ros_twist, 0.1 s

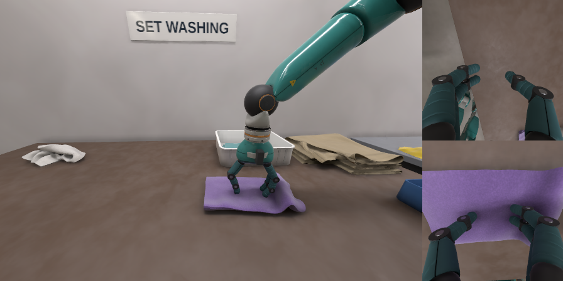R 343 -358 22, 0 0 -100, -68 -73 0, 58, tips 0 -37 146, 12 38 146, -12 38 146. L 604 259 216, 20 3 -98, 64 -76 11, 44, tips 0 31 145, 12 -30 147, -12 -30 147. Base. Head -42 20. Camera 177 -62 281, 70 -63 -34, -67 -74 0

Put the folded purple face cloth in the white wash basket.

right_twist: {linear: {x: 0.000, y: 0.000, z: 0.000}, angular: {x: 0.00, y: 0.00, z: 0.00}}
right_gripper: {position: 0.052}
right_thumb: {thumb_x: 0.000, thumb_y: 0.030, thumb_z: -0.010}
right_index: {index_x: 0.000, index_y: 0.010, index_z: 0.000}
right_middle: {middle_x: 0.000, middle_y: 0.000, middle_z: 0.000}
left_twist: {linear: {x: 0.000, y: 0.000, z: 0.000}, angular: {x: 0.00, y: 0.00, z: 0.00}}
left_gripper: {position: 0.044}
left_thumb: {thumb_x: 0.000, thumb_y: 0.000, thumb_z: 0.000}
left_index: {index_x: 0.000, index_y: 0.000, index_z: 0.000}
left_middle: {middle_x: 0.000, middle_y: 0.000, middle_z: 0.000}
cmd_vel: {linear: {x: 0.000, y: 0.000}, angular: {z: 0.00}}
head: {pan: 0.00, tilt: 0.00}
